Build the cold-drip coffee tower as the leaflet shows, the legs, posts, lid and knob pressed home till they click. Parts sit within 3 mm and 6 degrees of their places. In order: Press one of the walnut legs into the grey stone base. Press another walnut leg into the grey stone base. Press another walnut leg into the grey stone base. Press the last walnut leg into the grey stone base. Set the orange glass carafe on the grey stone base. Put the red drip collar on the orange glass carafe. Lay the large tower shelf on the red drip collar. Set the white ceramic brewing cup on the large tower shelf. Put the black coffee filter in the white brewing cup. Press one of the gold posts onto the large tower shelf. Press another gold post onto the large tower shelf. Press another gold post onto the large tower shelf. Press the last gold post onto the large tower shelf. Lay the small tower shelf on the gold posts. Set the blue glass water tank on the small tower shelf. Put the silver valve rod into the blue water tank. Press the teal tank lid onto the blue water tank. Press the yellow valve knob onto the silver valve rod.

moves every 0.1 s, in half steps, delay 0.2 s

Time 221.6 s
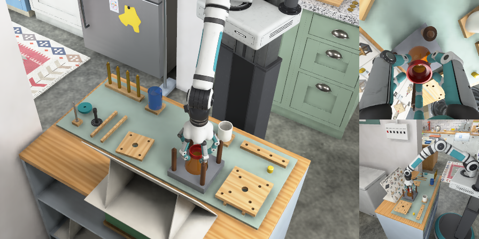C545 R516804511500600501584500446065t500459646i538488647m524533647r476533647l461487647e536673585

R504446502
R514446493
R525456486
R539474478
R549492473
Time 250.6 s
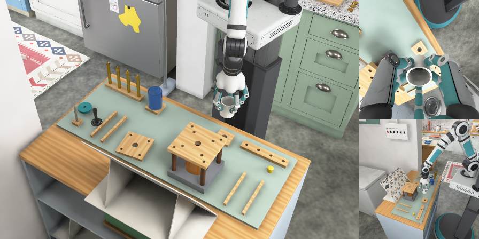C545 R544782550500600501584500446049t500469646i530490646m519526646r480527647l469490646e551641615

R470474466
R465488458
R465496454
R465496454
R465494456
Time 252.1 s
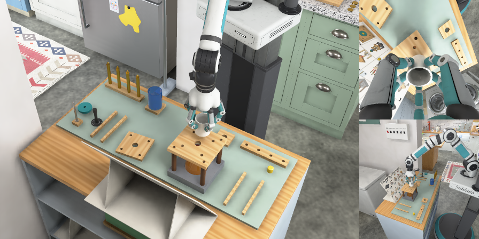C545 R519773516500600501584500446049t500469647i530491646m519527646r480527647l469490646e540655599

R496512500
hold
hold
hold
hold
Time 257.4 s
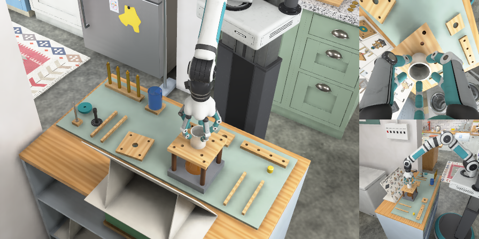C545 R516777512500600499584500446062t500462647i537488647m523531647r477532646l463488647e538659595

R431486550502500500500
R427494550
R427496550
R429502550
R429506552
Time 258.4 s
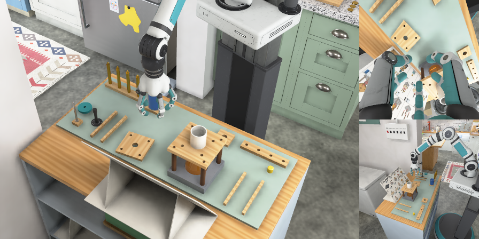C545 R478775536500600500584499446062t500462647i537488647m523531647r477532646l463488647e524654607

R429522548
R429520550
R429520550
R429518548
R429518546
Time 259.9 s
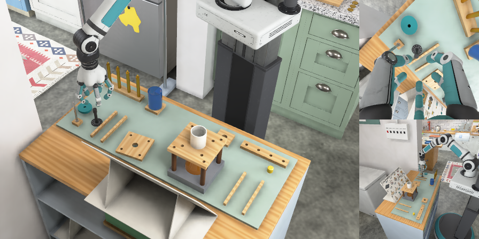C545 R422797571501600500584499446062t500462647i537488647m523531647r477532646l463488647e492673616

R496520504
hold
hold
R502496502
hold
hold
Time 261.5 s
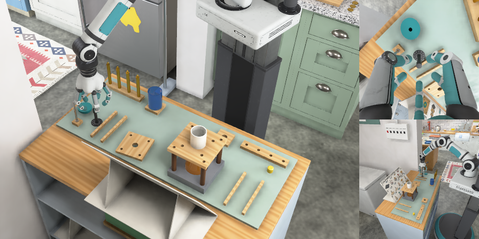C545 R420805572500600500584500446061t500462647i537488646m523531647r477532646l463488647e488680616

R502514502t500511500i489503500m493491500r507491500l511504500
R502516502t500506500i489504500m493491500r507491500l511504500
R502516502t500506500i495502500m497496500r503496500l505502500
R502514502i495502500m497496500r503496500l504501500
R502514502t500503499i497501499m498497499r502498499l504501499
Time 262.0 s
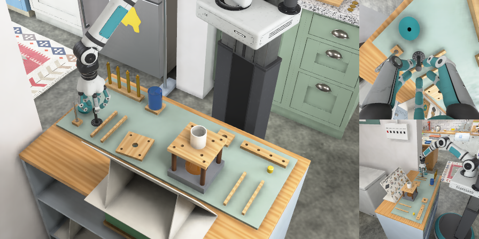C545 R420809572500600500584500446035t500475647i524492647m514520647r485521647l476492647e487682615

R502516502t500506497i491503496m494492496r505492496l510503496
R502516504t500501500i499500500m500499500r501498500l501500500
R502512504t500499501m501501501
R500506502
hold
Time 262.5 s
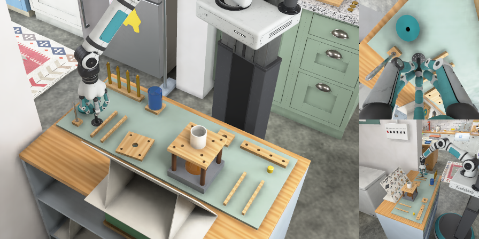C545 R420814572500600500584500446023t500480646i518494645m511515645r488516645l482494645e486685614

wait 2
Rt500504500i497501500m498497500r502498500l503501500
Rt500505500i495502500m497496500r503496500l505502500
Rt500505500m497496500l505502500
Rt500505500i495502500m497495500r503496500l505502500
Rt500505500i495501500m497495500r503496500l505502500
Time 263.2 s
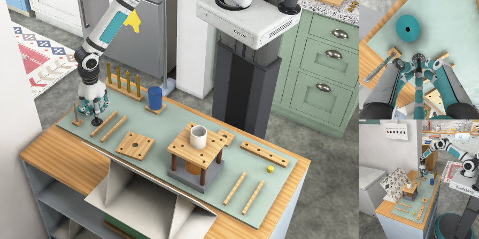C545 R420814572500600500584500446023t500481647i519494647m511515647r488516647l482494647e486686614

Rt500505500i495501500m496495500r503496500l506502500
Rt500501500i495502500m499499499r500499500l501500499
Rt500503498i497501498m497496497r502497498l504501497
Rt500506496i493502495m494492494r505493495l509503494
Rt500509494i489504492m491489492r508489492l514505492
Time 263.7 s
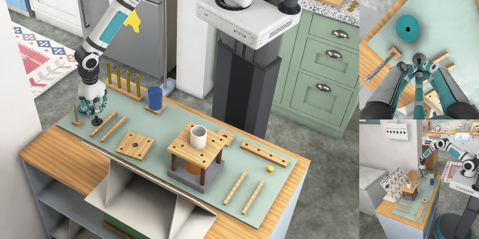C545 R420814572500600500584500446014t500486648i513496648m509511648r491512648l486496648e486685614

Rt500510495i488504492m491488492r508489492l514505492
Ri488504493
Rt500509496
hold
hold
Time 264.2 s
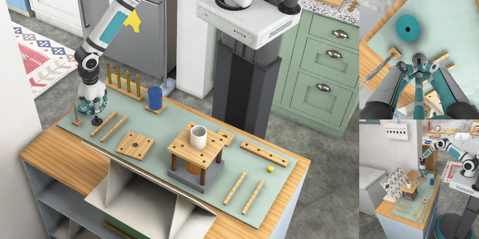C545 R420814572500600500584500446011t500487647i512496646m508511647r491511646l487496647e486686614

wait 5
R502494502
R502490502
R502488502
R500488502
R500488500
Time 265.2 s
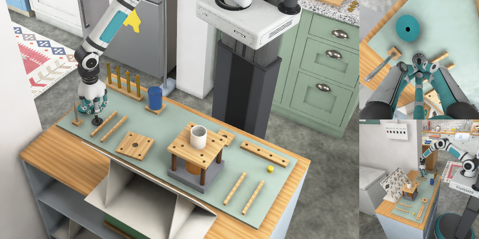C545 R420813572500600500584500446011t500487647i512496646m508511647r491511646l487496647e486685614

R500488500
R502478500
R504462500
R506444500
R506432500
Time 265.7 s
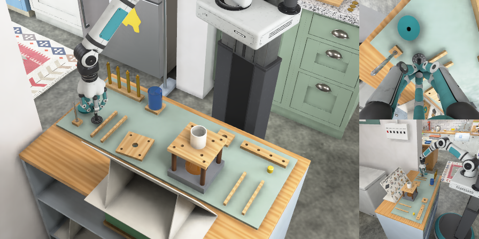C545 R420810572500600500584500446011t500487647i512496646m508511647r491511646l487496647e487683615

R508428498
R512430493
R527438486
R541448478
R550460471
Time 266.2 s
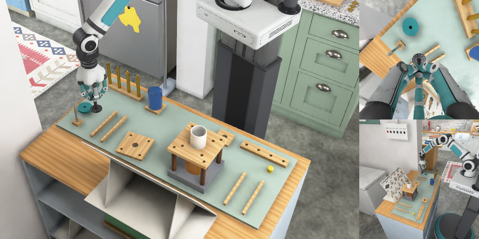C545 R422793571500600500584500446011t500487647i512496646m508511647r491511646l487496647e492672617

R554468467
R556470467
R556470469t500509494r509490493l512505493
R556470469
R558472467
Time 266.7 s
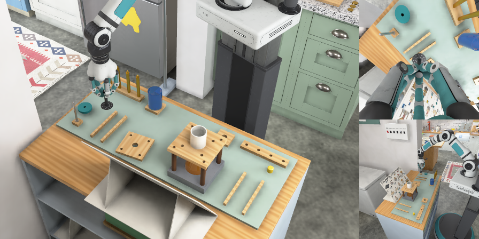C545 R435782562500600500584500446011t500487647i512496646m508511647r491511646l487496647e501663616

R558472469
R556472469
R556472467
R556472467
R556472469
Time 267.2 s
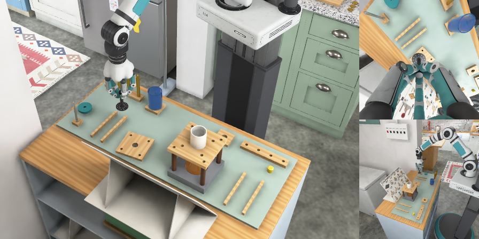C545 R451775553500600500584500446011t500487646i512496646m508511647r492512646l487496647e511656614

R554474469
R556472467
R556468467
R556468467
R554470467
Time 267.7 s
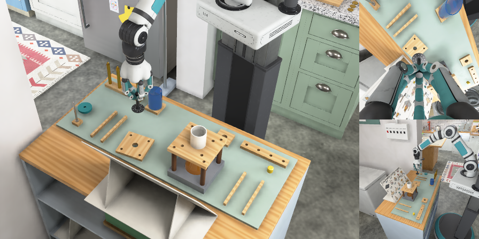C545 R466768544500600500584500446011t500487646i512496646m508511647r492512646l487496647e520652613

R556472467
R556472467
R556472467
R556472467
R556478465
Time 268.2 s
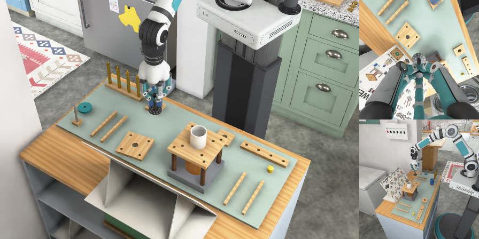C545 R482760534500600500584500446011t500487646i512496646m508511647r492512646l487496647e527649611

R556486465
R556494465
R558498465t500509496i489504494m490489492r508489493
R558498467
R556500467
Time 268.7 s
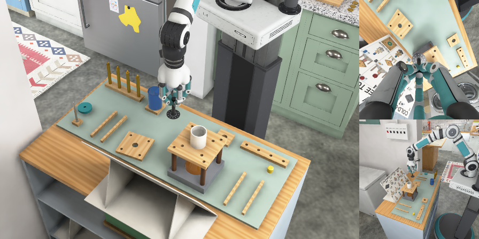C545 R497756523500600500584500446011t500487646i512496646m508511647r492512646l487496647e534649608

R556502467
R556506467
R543514475
R525516486
R510512499500500500500
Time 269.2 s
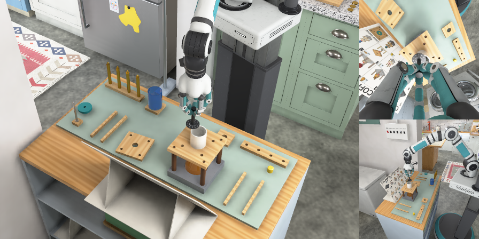C545 R513757513500600500584500446011t500488647i512496646m508511647r492512647l487496647e539652603

R502502504
hold
hold
hold
hold
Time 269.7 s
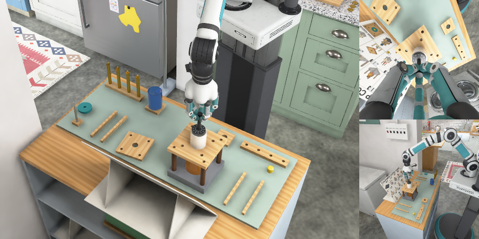C545 R517760511500600500584500446011t500488647i512496646m508511647r492512647l487496647e540653601

hold
R498496504
hold
hold
R500498504
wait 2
R500500504
R502500506498500498500
R502500506
R500500504498500498500t499509495i489503494r508488492l511505494
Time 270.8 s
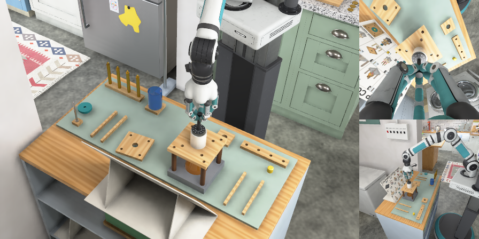C545 R517760512500600500584500446011t500488647i512496646m508511647r492512647l487496647e540653601

R500502504
R500504504
R500504502
R500504502
R500504504
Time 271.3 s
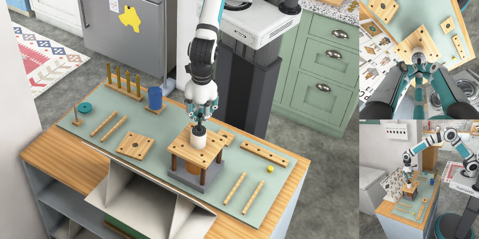C545 R517761512501600499584499446011t500488647i512496646m508511647r491512647l487496647e540653601

R500504504
R500504504
R500504504
hold
hold
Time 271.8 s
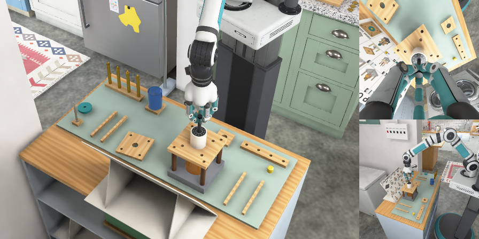C545 R517763512501600499584499446011t500488647i512496646m508511647r491512647l487496647e539654600

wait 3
R500502502
R500506502
R500510504
R500514504
R500514504
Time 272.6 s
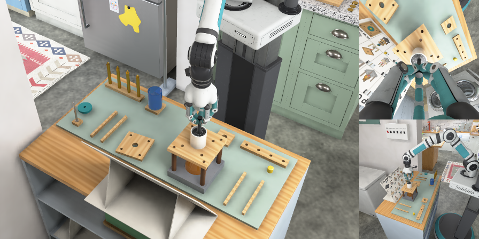C545 R517765512501600499584499446011t500488647i512496646m508511647r491512647l487496647e539654600

R502514504
R500512502
R500512502
R500514502
R500514504
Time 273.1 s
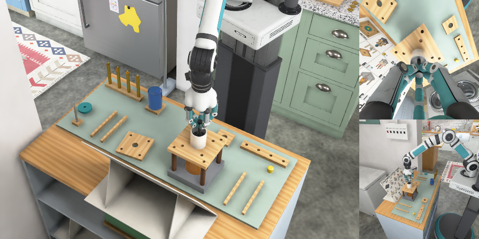C545 R517769512501600499584499446011t500488647i512496646m508511647r491512647l487496647e539656598

R498512504
R498512504
R500510504
R500506504
R500504502
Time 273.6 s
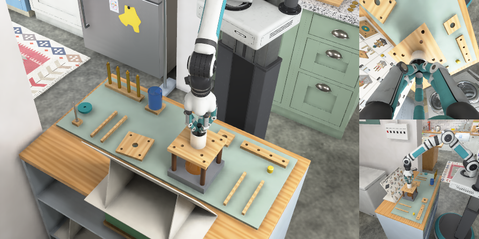C545 R517773512501600499584499446011t500488647i512496646m508511647r491512647l487496647e538657597

R500504502
R500502504t499509495i490503494m491488492r509488491l512505493
R500502504t499509495
R498502504t499509495
R498502504t499509495
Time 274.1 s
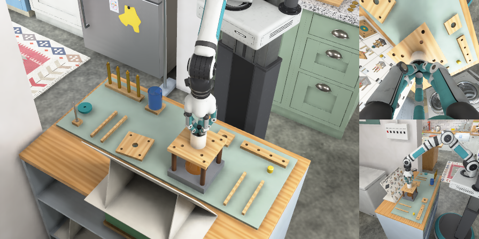C545 R517775512501600499584499446011t500488647i512496646m508511647r491512646l487496647e538658596

R500500504t499509495
Rt499509495
Rt499509495
Rt499509495
Rt499509495
R500500504t499509495
Rt499509495i490504494
Rt499509495
Rt499507496i493503496m493491494r507491494l509504495
Rt500502499i497501499m498497498r502497498l503501499
R500498504t500499500i500499500m500501500r500501500l499500500
Ri501500500
Rt500499500m500501500r500500499
Rt500499500i501500500m501501500r500500499l499500500
Rt500497500i503499500m502502500r498502500l497499500
Rt500493499i507497499m504505499r496506500l493498499
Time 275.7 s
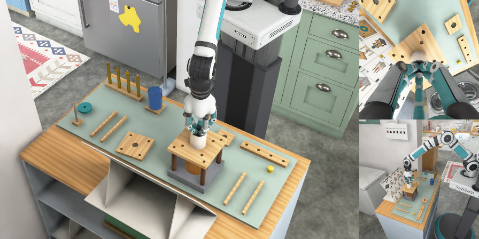C545 R517775512501600499584499446015t500486647i514496647m509512648r490513647l485496647e538658596

Rl495498499
R500496502t500496500i504498500m502503500r498503500
Rr500500501
Rr501499500
hold
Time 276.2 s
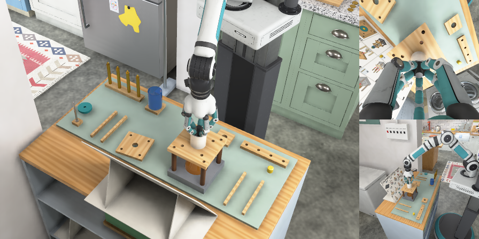C545 R517775512501600499584499446028t500479646i520493646m513517647r487518646l480494646e538658596

R500486504
R500466504
R491458519500502500500
R475462546500508500500
R462476568500512500500
R456490577502512502500
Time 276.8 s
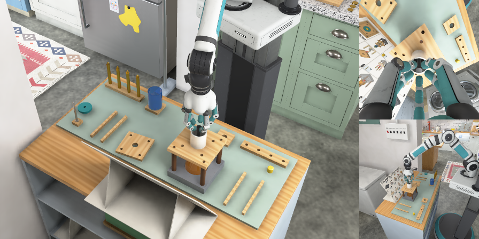C545 R516770513501600499584499445027t500479647i520493646m513517647r488517647l480494646e539655599

R454500577502512502500
R454504577502514502500
R457506579502514500500
R459512581500514500500
R459516581500516500500
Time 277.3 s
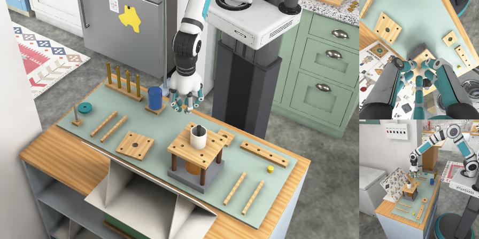C545 R504768532500600500577500436027t500479647i520493646m513517647r488517647l480494646e535647610

R461516578502516500500
R458514577500514502500
R458514577500514502500
R457514579500514500500
R456518577502514500500
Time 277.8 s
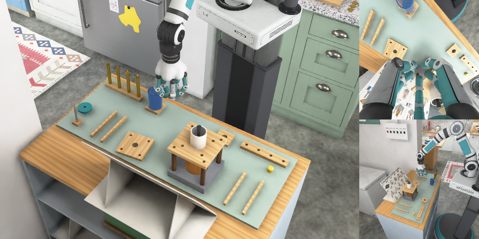C545 R492772553500600500567500426027t500479647i520493646m513517647r488517647l480494646e532643619

R456518577502516500500
R458518577500516502500
R458518577500514502500
R458518577500514500500
R456516575500514500500
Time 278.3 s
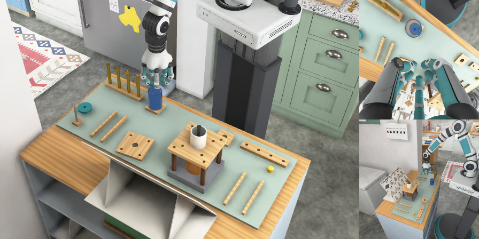C545 R480777573500600500556500417027t500479647i520493646m513517647r488517647l480494646e527641626

R456516575500514502500
R458516577502516502500
R459516579502516500500
R460524574500512500500
R466540566500510500500
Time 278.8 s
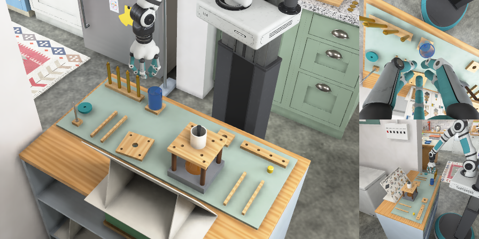C545 R468782593500600500544500410027t500479647i520493646m513517647r488517647l480494646e520642632

R475546550
R484540529502502502500
R493526514
R500512506
hold
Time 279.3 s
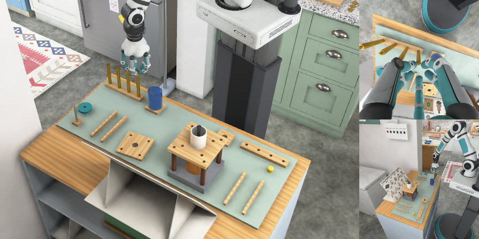C545 R460792607501600500537500407027t500479647i520493646m513517647r488517647l480494646e510646635

R502498502
hold
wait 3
R502500500
hold
hold
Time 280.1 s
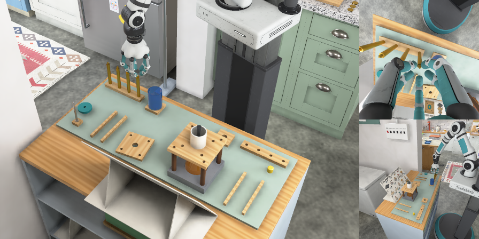C545 R459794608500600501537501407027t500479647i520493646m513517647r488517647l480494646e509647634

hold
R502504502
R502514502
R502522502
R502528502
R502530502
